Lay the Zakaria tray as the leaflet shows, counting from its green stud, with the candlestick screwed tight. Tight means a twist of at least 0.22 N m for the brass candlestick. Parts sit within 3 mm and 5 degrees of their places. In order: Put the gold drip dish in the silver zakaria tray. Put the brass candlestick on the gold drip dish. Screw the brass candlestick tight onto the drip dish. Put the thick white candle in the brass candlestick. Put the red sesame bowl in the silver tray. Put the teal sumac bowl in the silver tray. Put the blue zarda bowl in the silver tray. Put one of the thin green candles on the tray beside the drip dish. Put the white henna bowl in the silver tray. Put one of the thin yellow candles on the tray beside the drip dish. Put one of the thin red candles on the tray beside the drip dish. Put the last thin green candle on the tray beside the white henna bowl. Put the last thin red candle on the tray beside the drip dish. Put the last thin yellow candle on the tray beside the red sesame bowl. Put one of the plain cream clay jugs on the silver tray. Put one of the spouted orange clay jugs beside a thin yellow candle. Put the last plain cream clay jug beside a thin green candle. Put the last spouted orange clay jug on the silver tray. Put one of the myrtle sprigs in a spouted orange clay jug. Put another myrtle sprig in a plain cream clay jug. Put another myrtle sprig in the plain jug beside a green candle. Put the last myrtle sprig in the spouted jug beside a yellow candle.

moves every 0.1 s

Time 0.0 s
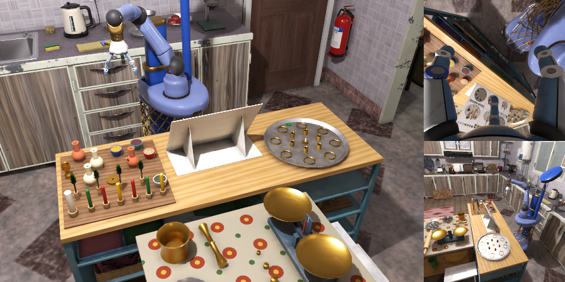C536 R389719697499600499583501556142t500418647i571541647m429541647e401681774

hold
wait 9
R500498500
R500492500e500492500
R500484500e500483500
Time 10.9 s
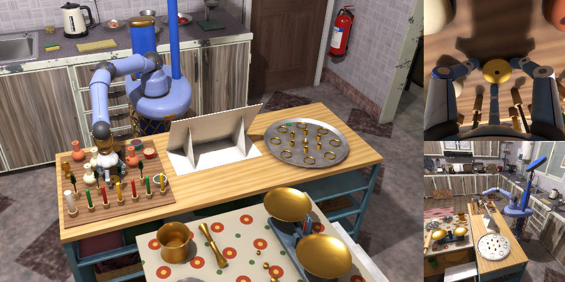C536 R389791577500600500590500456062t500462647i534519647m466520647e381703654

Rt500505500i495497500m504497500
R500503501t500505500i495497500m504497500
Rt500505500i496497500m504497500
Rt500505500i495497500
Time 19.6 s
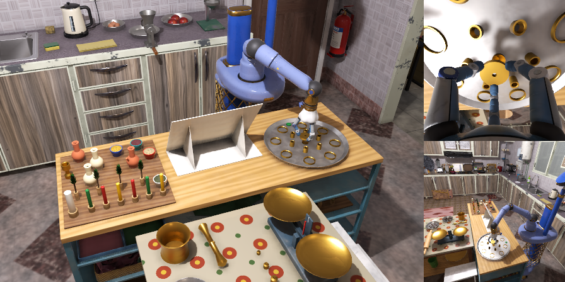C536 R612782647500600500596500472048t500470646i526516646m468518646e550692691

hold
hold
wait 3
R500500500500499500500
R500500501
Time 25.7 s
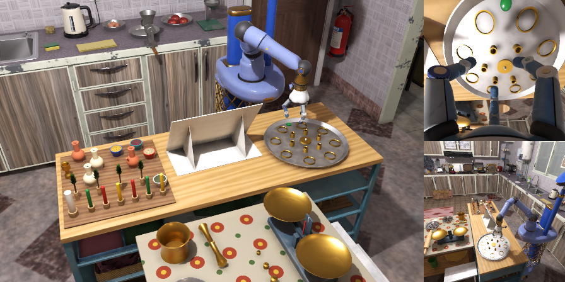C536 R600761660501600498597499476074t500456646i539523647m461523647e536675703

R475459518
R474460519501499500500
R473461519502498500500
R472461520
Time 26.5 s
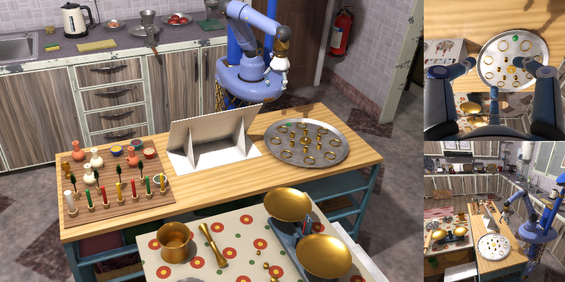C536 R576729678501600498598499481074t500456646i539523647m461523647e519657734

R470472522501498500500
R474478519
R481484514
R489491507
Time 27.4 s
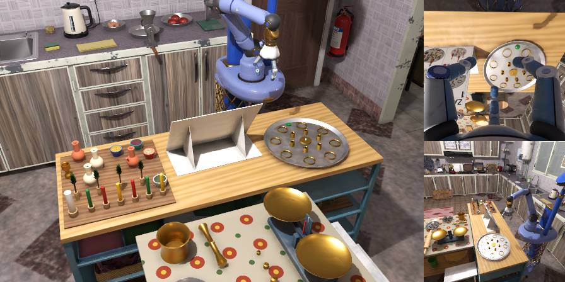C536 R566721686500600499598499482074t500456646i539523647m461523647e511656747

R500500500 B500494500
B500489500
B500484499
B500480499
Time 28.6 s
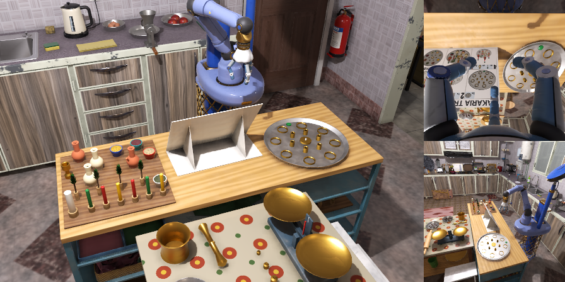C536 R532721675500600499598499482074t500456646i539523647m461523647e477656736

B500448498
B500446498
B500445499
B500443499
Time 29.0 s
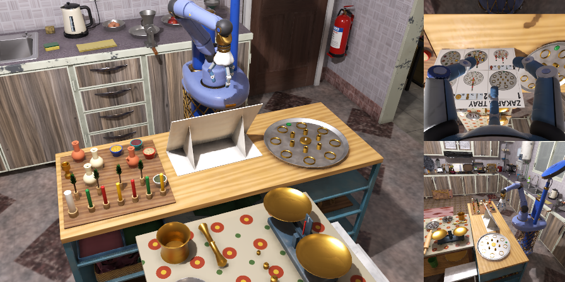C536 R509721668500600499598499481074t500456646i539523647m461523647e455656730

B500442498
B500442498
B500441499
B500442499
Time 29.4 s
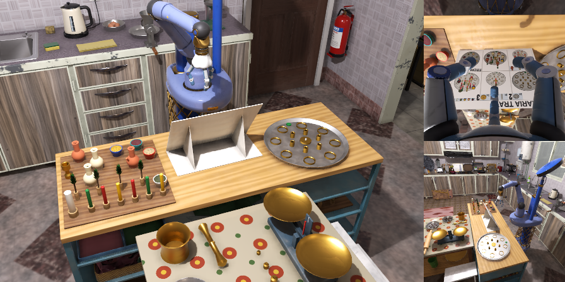C536 R485721660500600499598499481074t500456646i539523647m461523647e431656722

B500442498
B500443498
B500445499
B500446499
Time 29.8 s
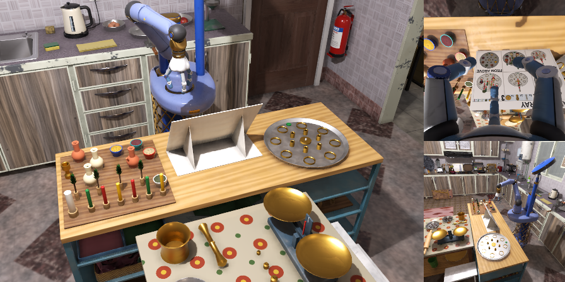C536 R460721653500600499598499480074t500456646i539523647m461523647e407656715

B500447498
B500450498
B500452499
B500456499
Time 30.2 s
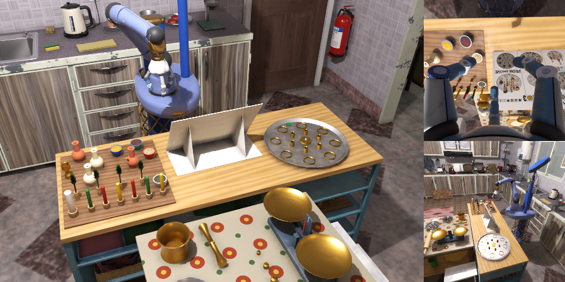C536 R439721647500600499598499480074t500456646i539523647m461523647e386656709

B500459499
B500462499
B500466499
B500470499
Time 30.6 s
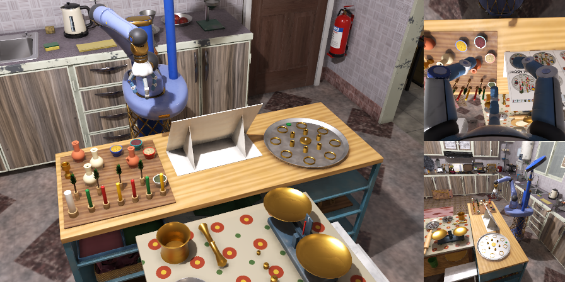C536 R423721642501600499598499480074t500456646i539523647m461523647e370656705

B500474499
B500479499
B500483500
B500487500
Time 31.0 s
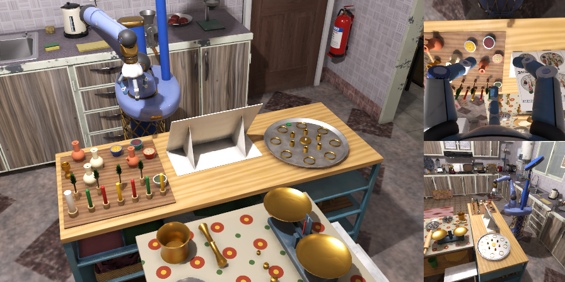C536 R413721639501600499598499479074t500456646i539523647m461523647e360656702

B500492500
B500496500
hold
hold
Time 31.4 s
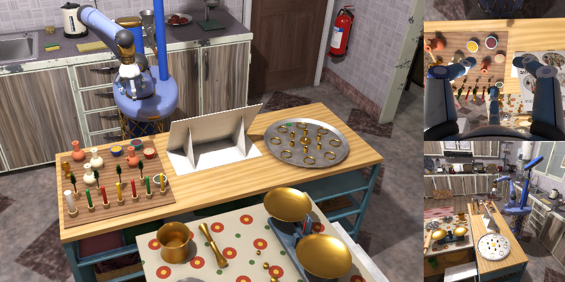C536 R411721639500600499598499479074t500456646i539523647m461523647e358656701

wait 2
R498497499
R496491497498501500500e504495507
R493485495497503500500e508491513
R490480495496503501500e512489517
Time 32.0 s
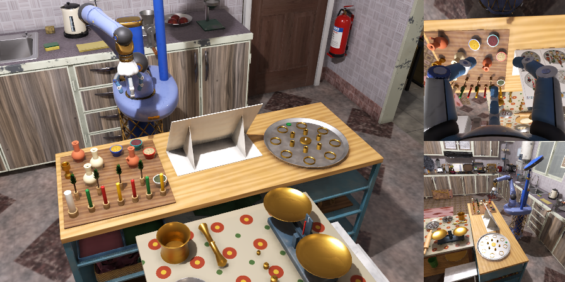C536 R409717637500600497597499478074t500456646i539523647m461523647e360654704

R488475493495503502500e516487521
R486470492494504503500e521485523
R486466492493504503500e526483523
R487463491493504504500e533483523
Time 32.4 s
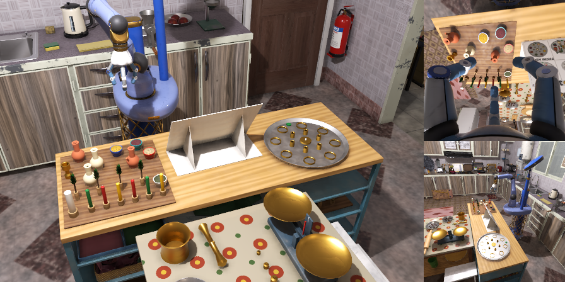C536 R403704634497599488596500472074t500456646i539523647m461523647e368648714

R488462489493504505500e540483519
R490464487493503507500e545485513
R492467485494502508500e549487506
R494471482496501508500e552491497
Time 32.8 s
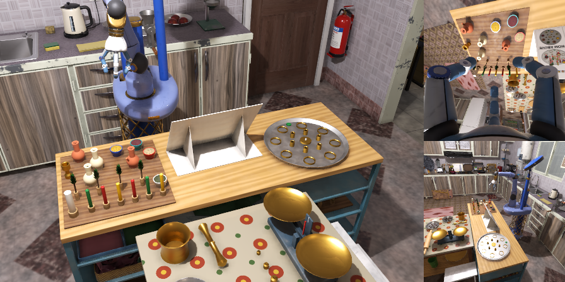C536 R399689628487597479595506468074t500456646i539523647m461523647e387642720

R496478477498500509500e551495486
R495487471500499509500
R493496465502498508500e542504465
R489506461503497507500e533509457
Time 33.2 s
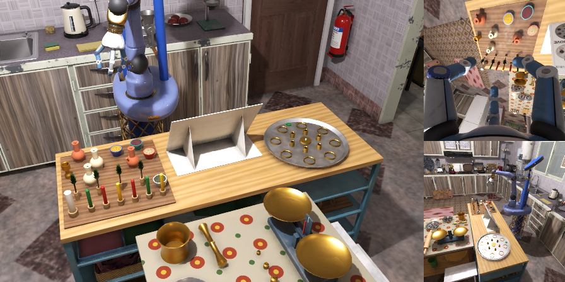C536 R396682616476595479594517470074t500456646i539523647m461523647e408641709

R482517458505497505500e522514451
R477525457506496503500e512518446
R470533457507495501500e501522445
R462541460508495499500e490525446
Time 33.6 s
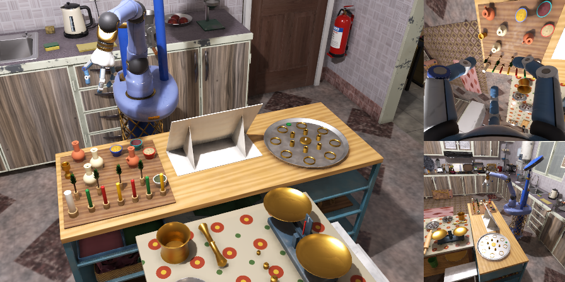C536 R386693598473595488594524478074t500456646i539523647m461523647e414650685

R457545466507496496500e480527451
R454547472506496494500e473528457
R452548477505496493500e467529463
R453547483503497492500
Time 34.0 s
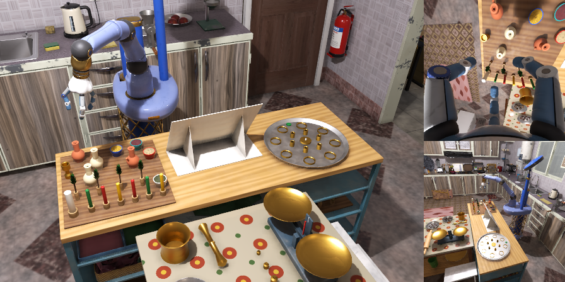C536 R367714586481598498597518486074t500456646i539523647m461523647e402663665

R454544489502498491500
R458539494501498492500
R463534497500499493500
R470528500500499494500
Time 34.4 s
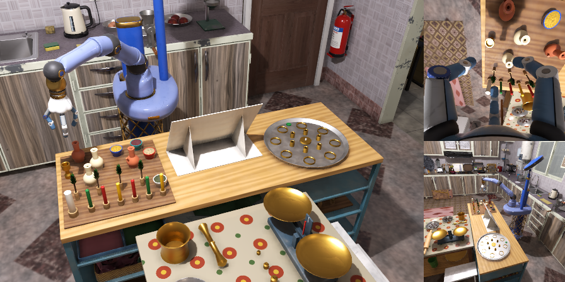C536 R349732583494600500599506489074t500456646i539523647m461523647e387674656

R475522501500499495500
R483515501499500496500
R490508501
R496503501
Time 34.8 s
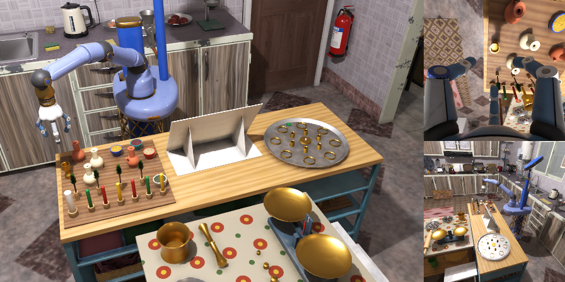C536 R341739583500600500599500490074t500456646i539523647m461523647e380679655

hold
hold
R500508500t500502500i498499500m502499500
R500518499500500499500t500505500i496497500m507496500
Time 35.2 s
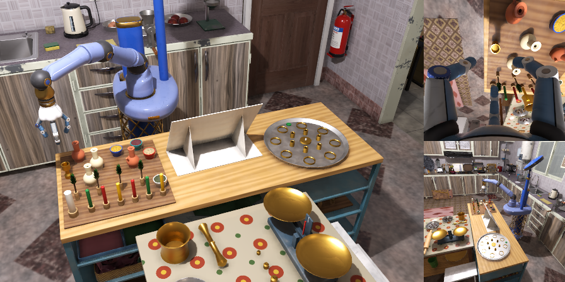C536 R340741583499600500599500490073t500456646i539523647m461523647e380679655

R500528499m509495500
R500535500t500505500i496497500m504497500
R501540500t500505500i496498500m504498500
R500541500t500505500i496498500
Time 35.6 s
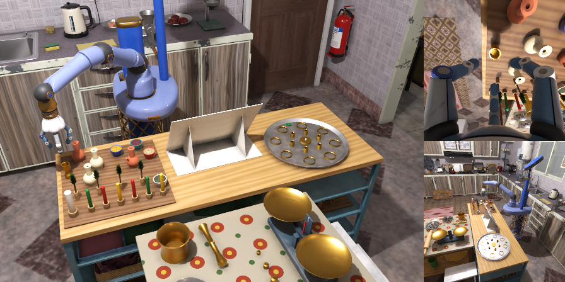C536 R341755583501600500599499490060t500462646i534519647m468519647e381681653

R500537500t500502499i497498499m504498499
R500528500t500505499i492495498m509495498
R500519500t500501500i499499500m501499500
R500512500t500505500i495497499m505497499
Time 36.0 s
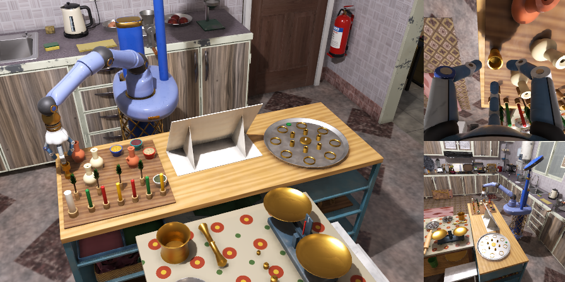C536 R341768583501600500599499490048t500467646i528516645m474515646e380685651

Rt500498501i502502501m496502501
R500501500
hold
hold
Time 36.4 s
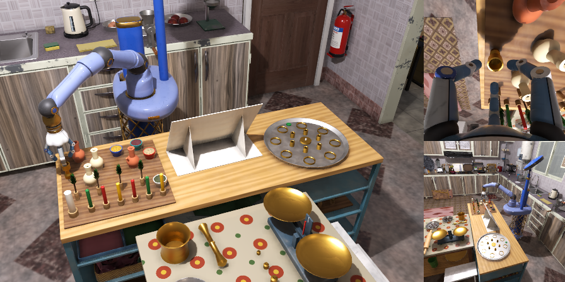C536 R341770583500600500599500490053t500465647i530518646m471517646e380685651

Ri501500500
hold
R500501500
R500511502
R501521503
R501520502500499501500
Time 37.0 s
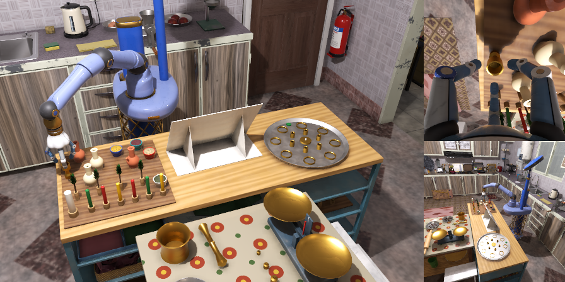C536 R341774584500600500599500489054t500465647i531518646m470517646e380686651

R500513500
R500506500500500500500
hold
hold
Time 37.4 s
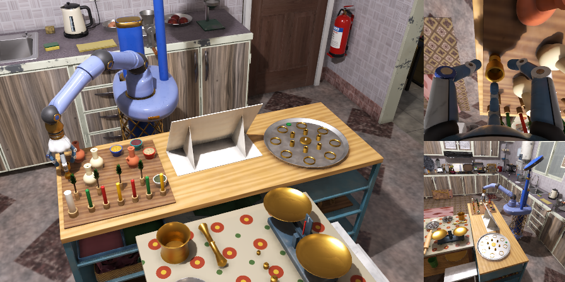C536 R341778584500600500600500490054t500465647i531518646m470517646e380687650

hold
Rt500505500i496498500m504498500
hold
Rt500505500i496498500m504498500
Rt500505500i496498500m504498500
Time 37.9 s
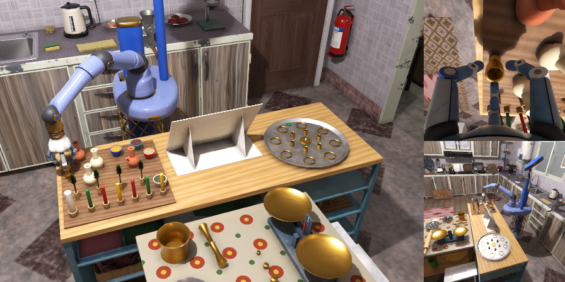C536 R341778584500600500600500490044t500470647i527516646m474515646e380687650

Rt500505500i496498500m504498500
Rt500505500i496498500m504498500
Rt500505500i496498500m504498500
Rt500505500i496498500m504497500
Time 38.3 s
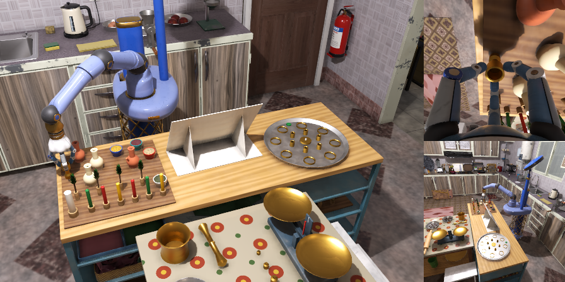C536 R341778584500600500600500490034t500476647i522513646m478513647e380687650

Rt500505500i496498500m504497500
Rt500501500i500499500m501499500
Rt500506497i494496497m507496497
Rt500511495i487492494m513493494
Rt500514494i483490492m516490492
hold
Rm515491492
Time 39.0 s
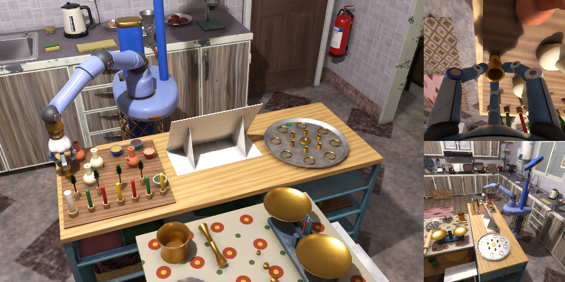C536 R341778584500600500600500490029t500478646i520512646m480511646e380687650

Ri485491492
hold
hold
R501493500
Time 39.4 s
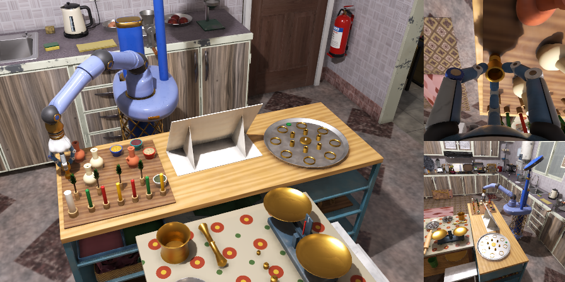C536 R341778584500600500600500490029t500478646i520512646m480511646e380687650

R505486501500499500500
R515480503500496500500
R526477504500492500500
R538474505500488500500
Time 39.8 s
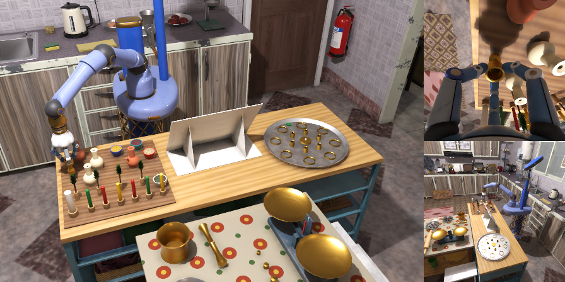C536 R347771584500600500600500496029t500478646i520512646m480511646e384681653

R545473507500486500500
R548474507501486500500
R549475507501486500500i486490493e526477515
R550476507501486500500e525479516
